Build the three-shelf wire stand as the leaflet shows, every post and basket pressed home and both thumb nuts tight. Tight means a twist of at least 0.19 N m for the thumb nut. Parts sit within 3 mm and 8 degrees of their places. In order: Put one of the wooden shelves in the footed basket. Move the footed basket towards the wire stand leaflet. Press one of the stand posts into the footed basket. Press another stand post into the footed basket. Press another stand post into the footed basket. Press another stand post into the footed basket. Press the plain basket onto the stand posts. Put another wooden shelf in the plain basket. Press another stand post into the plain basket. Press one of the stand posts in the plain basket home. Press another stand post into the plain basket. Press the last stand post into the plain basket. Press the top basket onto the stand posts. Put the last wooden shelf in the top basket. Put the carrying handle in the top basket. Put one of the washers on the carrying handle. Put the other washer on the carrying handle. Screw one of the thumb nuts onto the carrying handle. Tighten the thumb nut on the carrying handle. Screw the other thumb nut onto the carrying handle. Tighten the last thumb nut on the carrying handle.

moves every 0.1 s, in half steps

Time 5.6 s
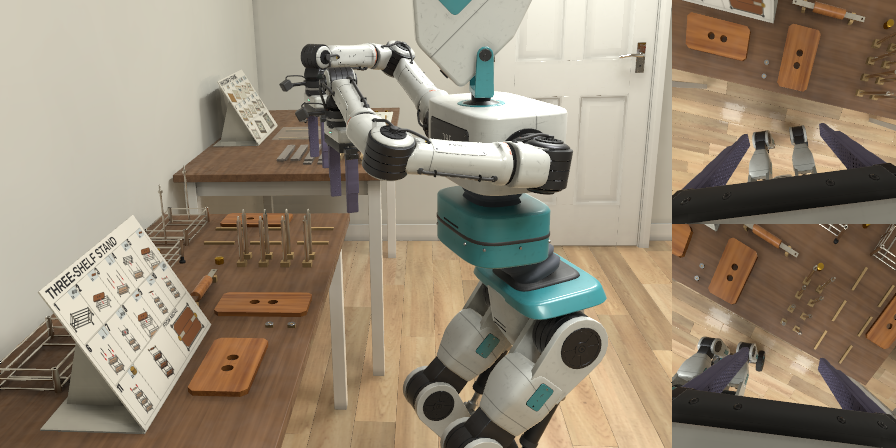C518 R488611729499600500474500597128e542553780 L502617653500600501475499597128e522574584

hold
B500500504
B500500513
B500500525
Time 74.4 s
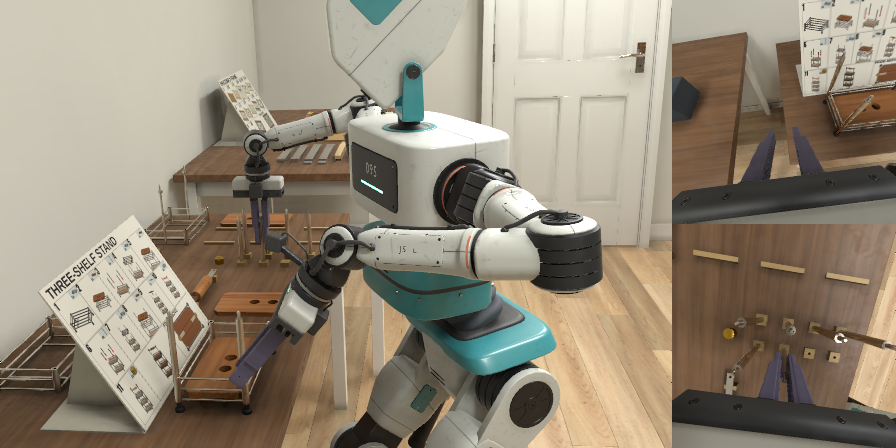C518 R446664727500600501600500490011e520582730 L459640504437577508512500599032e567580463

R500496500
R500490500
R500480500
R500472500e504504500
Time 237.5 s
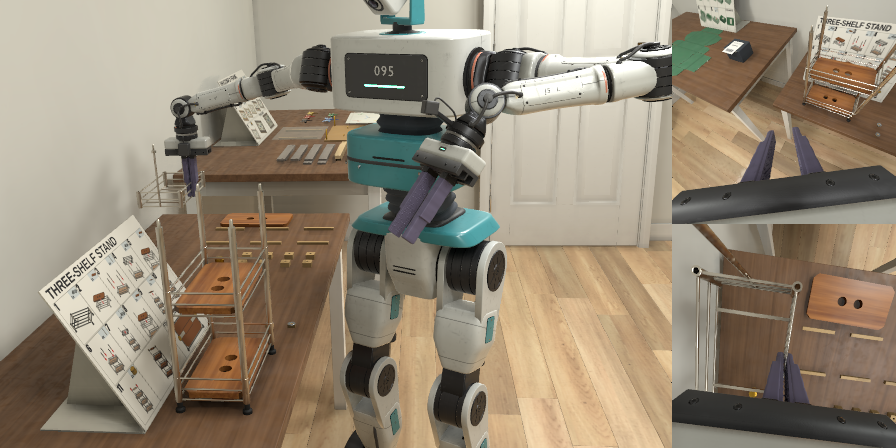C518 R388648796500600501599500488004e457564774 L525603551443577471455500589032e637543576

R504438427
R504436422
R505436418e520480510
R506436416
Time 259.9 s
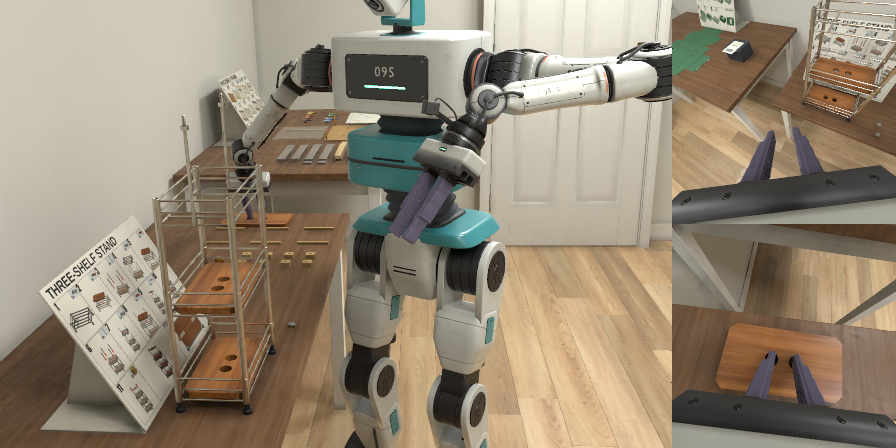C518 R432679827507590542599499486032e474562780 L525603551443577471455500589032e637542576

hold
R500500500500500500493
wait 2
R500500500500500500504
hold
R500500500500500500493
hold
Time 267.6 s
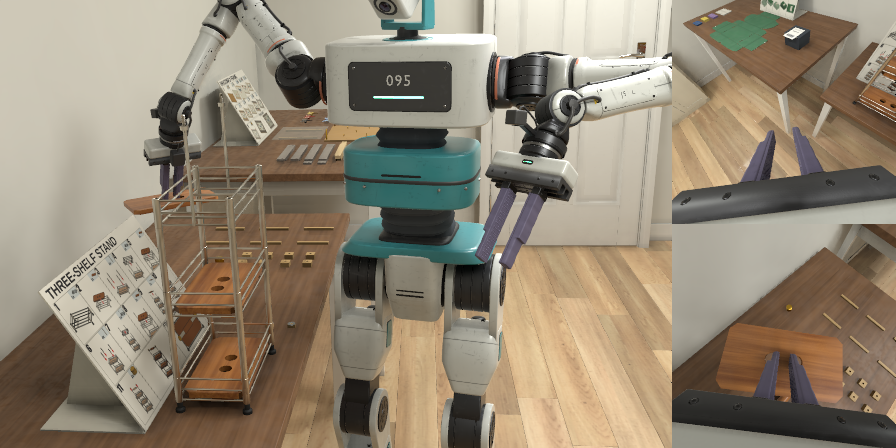C518 R393627713480590538588499548018e446507713 L554603517452577457433500575032e656543570

B500500452
L502500501 B500500468
R499498497 B500500486
R499498494 L504500500
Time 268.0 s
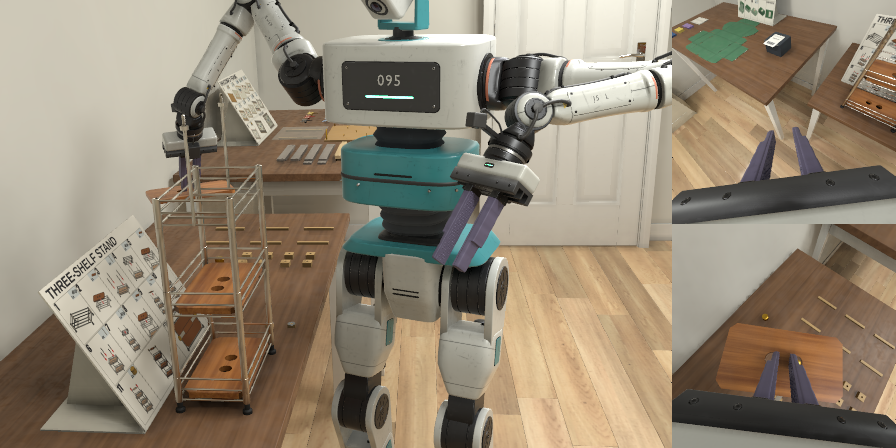C518 R401627728484590539592499539018e454507723 L540603517448577463441500581032e647543559

hold
hold
hold
R494492491500494500500
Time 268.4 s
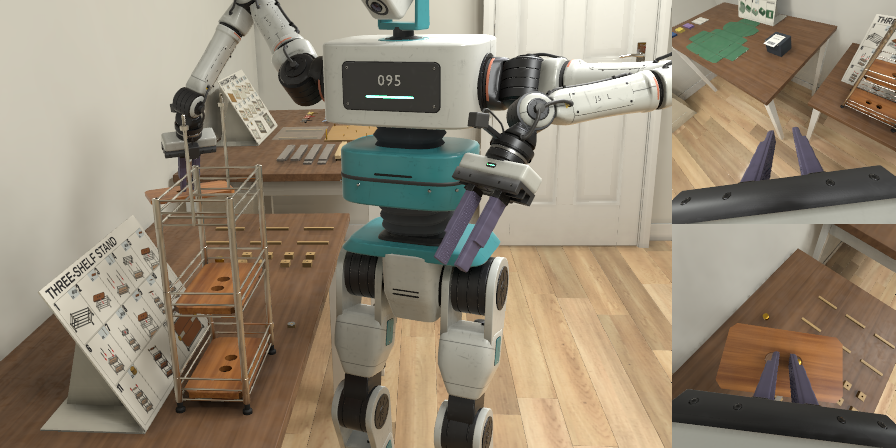C518 R400627727484590540592499539018e453507722 L541603517448577462441500581032e648543559

R483484482500488500500
R468470468500480500500
R455460455500472500500
R450454444500466500500
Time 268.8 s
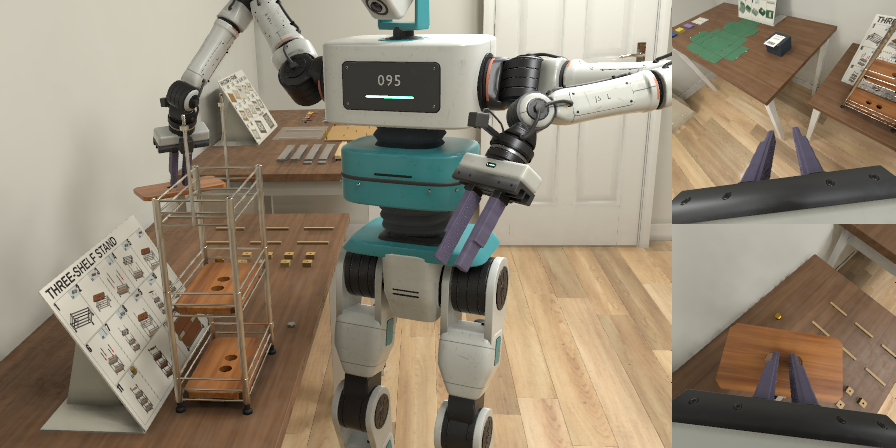C518 R394621721479591537585499552018e453505721 L541603517448577462441500581032e648543559

R448452441500464500500
R450450437499464502500e502496497
R451448431499464502500
R456446424499464502500
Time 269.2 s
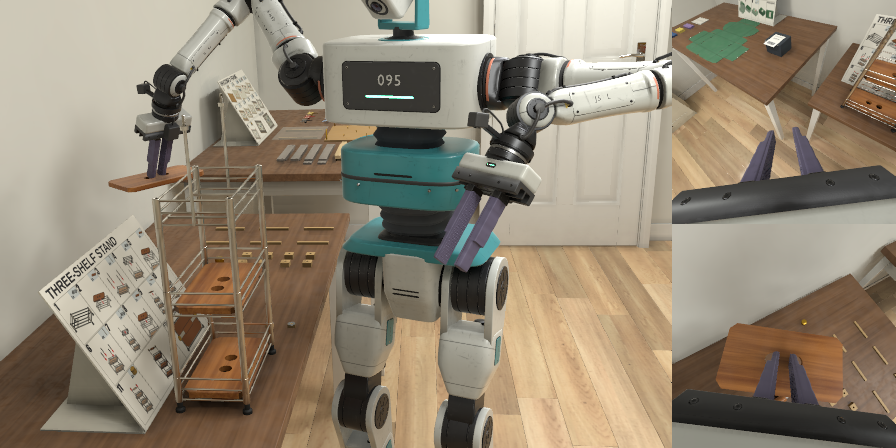C518 R383610707469591530568499573018e453503719 L541603517448577462441500581032e648543559

R460444418500466500500e492502497
R469444414500468500500e489526514
R478446412500472500500e484544525
R488448411499476502500
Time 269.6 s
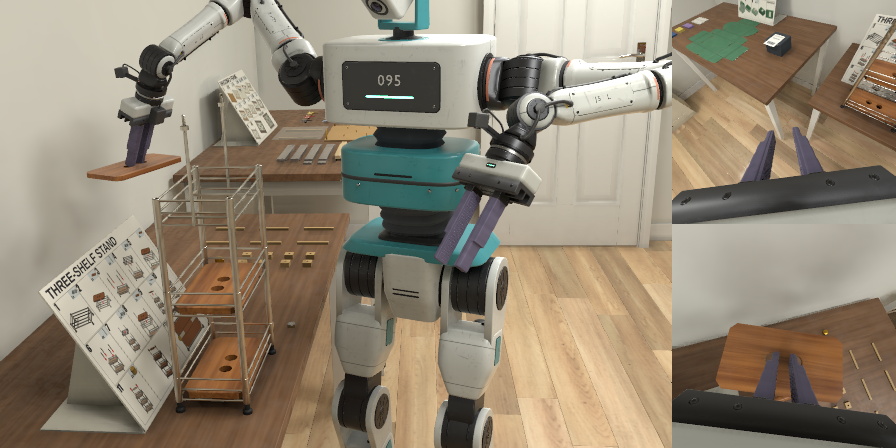C518 R376598688464591522549499587018e451507721 L541603517448577463441500581032e648543559

R495450407499478502500e471512493
R503450407500480500500
R504448408500482500500
R505450411500484500500
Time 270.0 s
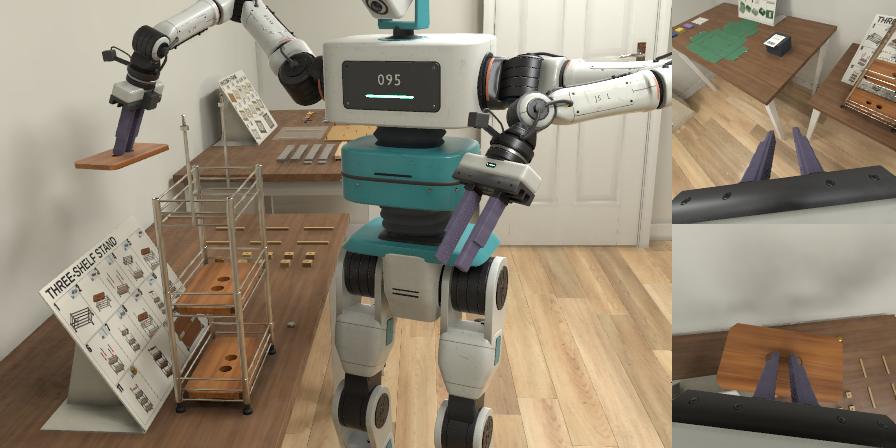C518 R376587668461590516535499594018e444508718 L541603517448577462441500581032e648543559

R505452406498484499500
R508452406498484499500
R511452405500484500500
R512456403499484502500
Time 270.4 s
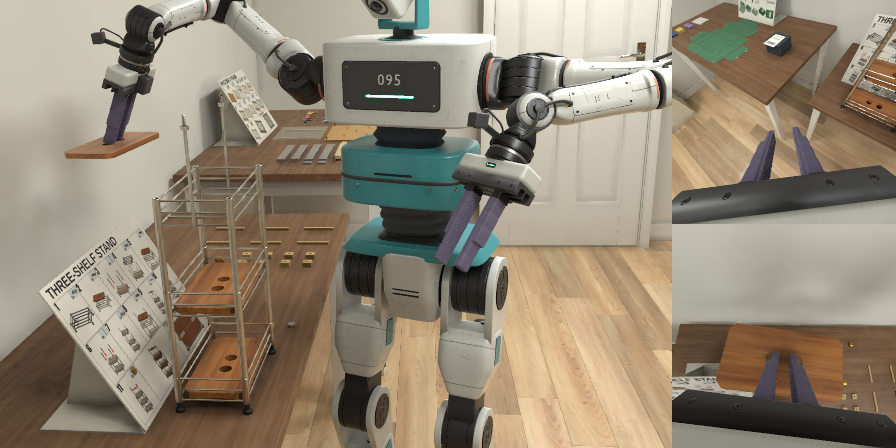C518 R378576648460591512524498597018e434508709 L541603517448577462441500581032e648543559

R516460401497486501500
R518462400497488501500e473476431
R524466399500490500500
R528472400499492502500
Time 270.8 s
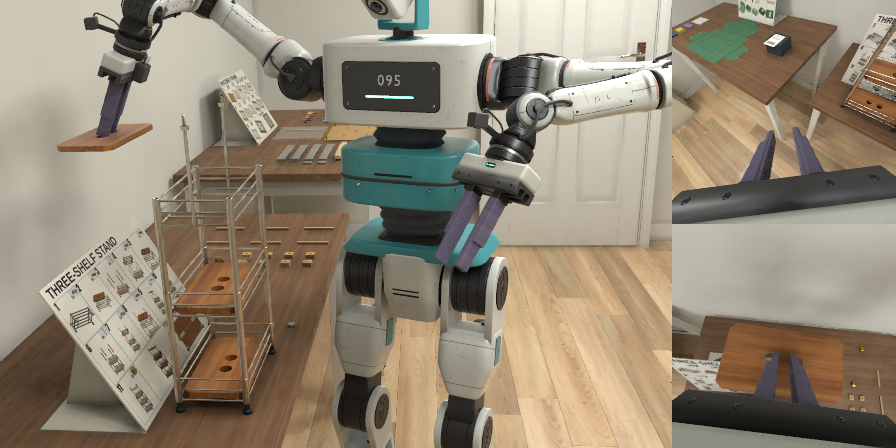C518 R382569627459591509515498599018e427503694 L541603517448577462441500581032e648543559

R531480399497494501500
R535488401497494501500
R541496403e493484417
R541500403e481506419
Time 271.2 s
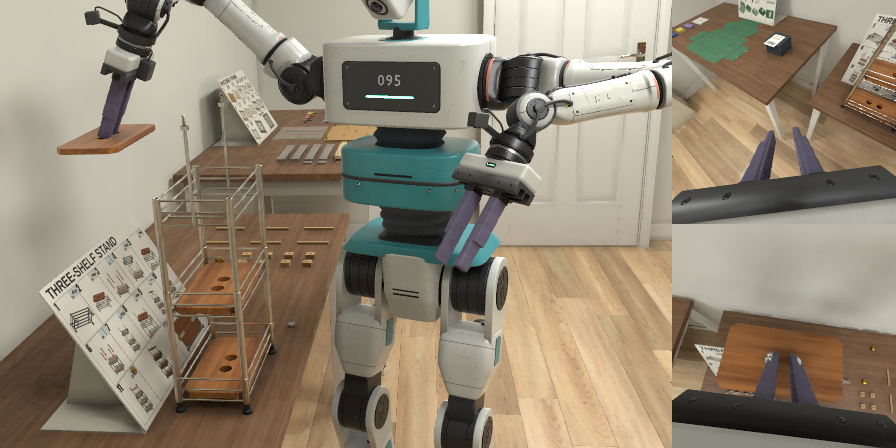C518 R390566605458591507512498599018e427496675 L541603517448577462441500581032e648543559

R539502406e479516418
R542502408e482518417
R547504411e488522419
R551510431e491522433
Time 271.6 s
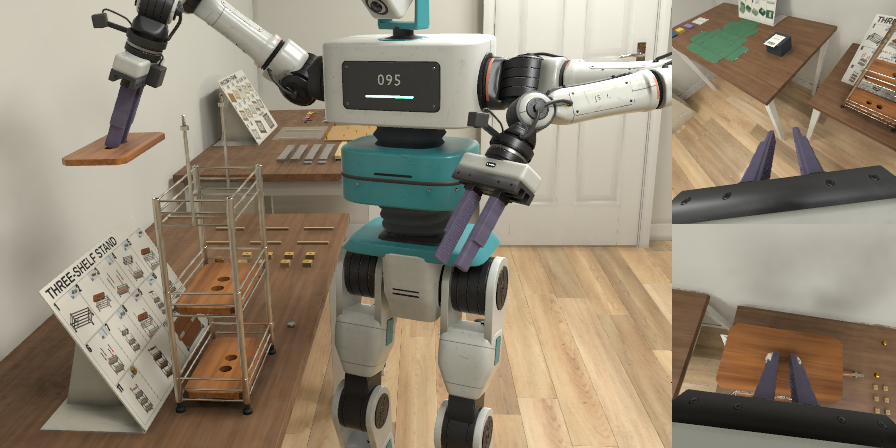C518 R399567586458591507512498599018e423500656 L541603517448577462441500581032e648543559

R553514451e498516451
R549516472e499512468
R546518487e496512481
R543518492
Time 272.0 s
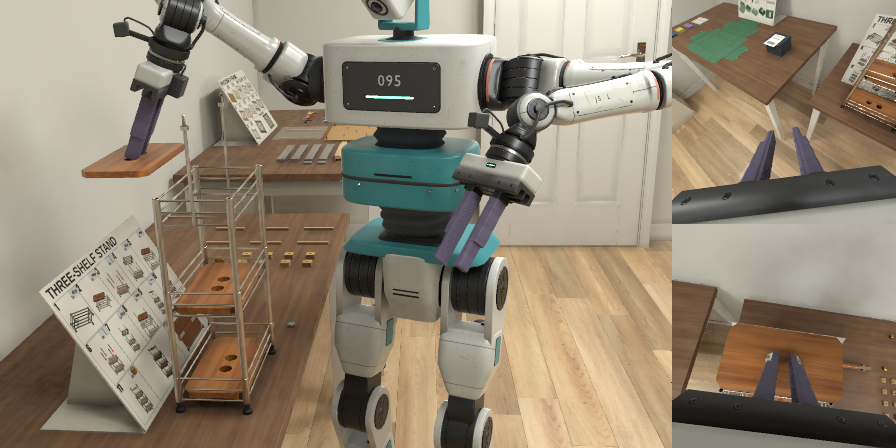C518 R410571578458591506512499599018e422504647 L541603517448577462441500581032e648543559

R540516493
R539516494
R535516496e497510486
R527514498
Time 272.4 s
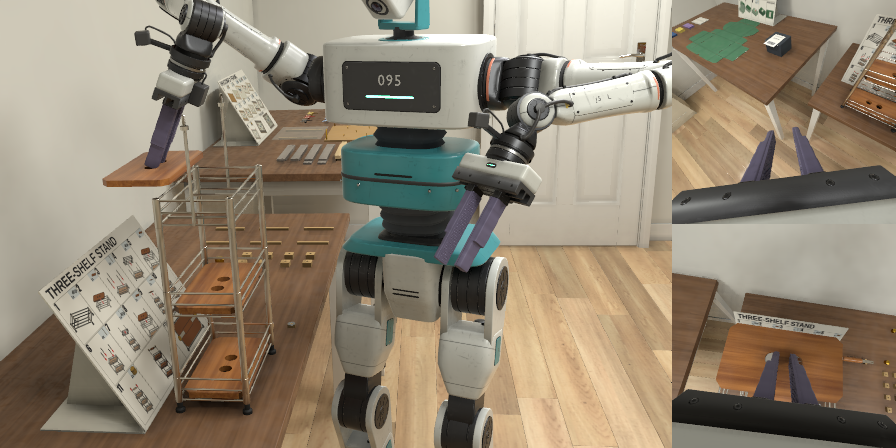C518 R418575577458590506512499599018e423504644 L541603517448577462441500581032e648543559

R517510499e493514493
R510502499
hold
hold
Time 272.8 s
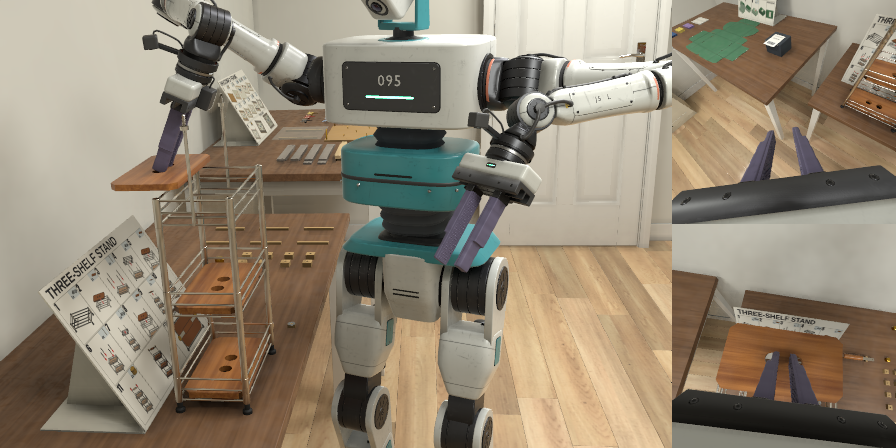C518 R420576577458591506512499599018e422506642 L541603517448577462441500581032e648543559

hold
R503500499
R506500499
R508500498
R510500499
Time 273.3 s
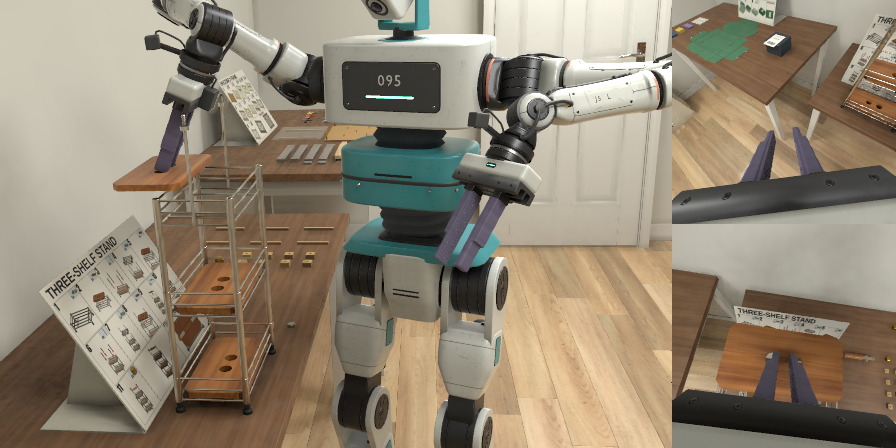C518 R422576577458591506512499599018e423505642 L541603517448577462441500581032e648543559

R512500500
R512498500
R511498498
R511498498
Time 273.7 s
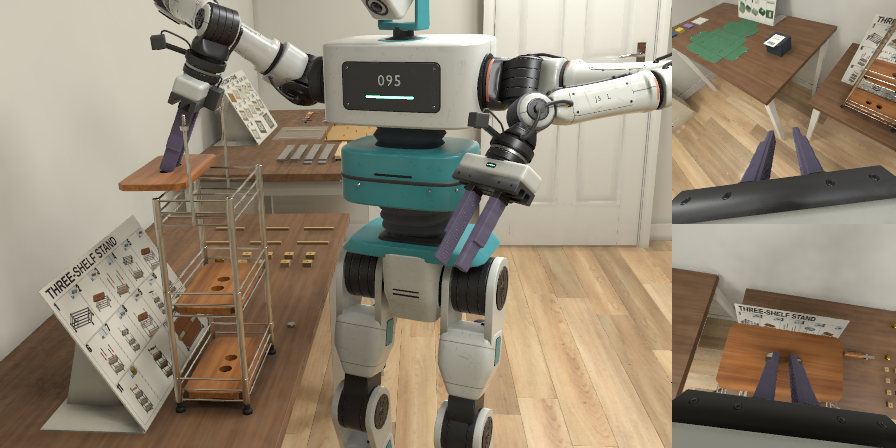C518 R424576576458591506512499599018e424505641 L541603517448577462441500581032e648543559

R511500498
R512500500
R512500500
R510500499
